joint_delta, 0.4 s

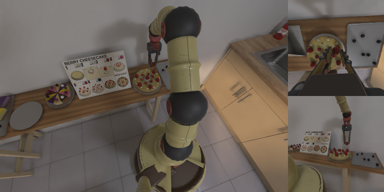R joints 24 21 27 79 0 53 -11, 610 -253 152, 0 0 -100, -22 -98 0, 29. Torso joints 250. Base. Camera 36 156 865, 43 -24 -87, -49 -87 0

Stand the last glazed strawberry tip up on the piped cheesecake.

R443542507475506475551496 B500500500
